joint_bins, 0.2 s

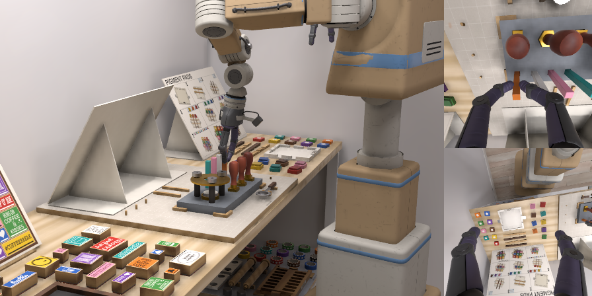R joints 132 30 -93 124 -84 40 96, 287 -196 401, 0 0 -100, 0 100 0, 126, tips 0 -74 146, 0 74 147. L joints 88 30 -117 109 -63 -19 87, 361 237 94, 14 2 -99, -19 98 0, 7, tips 0 9 146, 0 -14 147. Torso joints 601. Base. Camera -598 1701 540, 54 -81 -23, -83 -56 1

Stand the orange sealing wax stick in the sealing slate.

128 128 128 128 128 128 128 255 128 128 128 128 128 128 128 127 128 128 127 129 128 0 128 130 129 128 126 130 128 128 128 128
